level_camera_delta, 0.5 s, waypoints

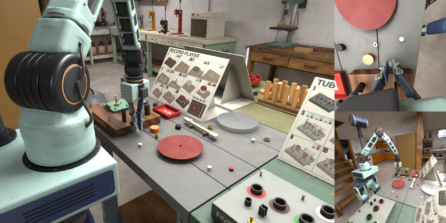R -117 442 866, 0 100 0, -60 0 -80, 13. Base. Camera 487, 0 40 92, 100 0 0

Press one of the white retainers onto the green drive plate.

R472420560500450501487 B500500500
